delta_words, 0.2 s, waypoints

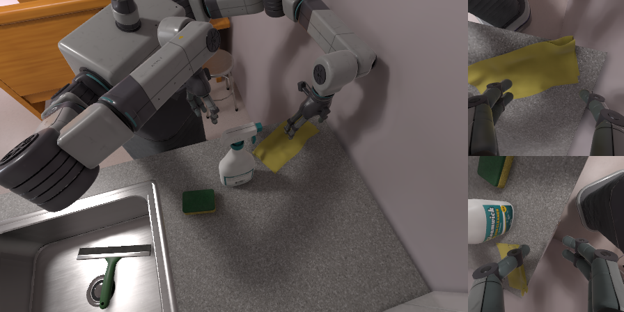R -86 561 442, 17 97 -19, -65 26 71, 51, tips 0 -34 145, 12 34 147, -12 33 147. L 227 615 436, 0 100 4, 90 -2 43, 106, tips 0 62 146, 12 -61 147, -12 -61 147. Camera 1602, -1 88 47, 100 1 0

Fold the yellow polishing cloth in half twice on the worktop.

R right 0t500500500i500500500m500500500 L left 2 down 1 away 11 tipaway 3 cw 10 close 15t500494500i500511500m500511500
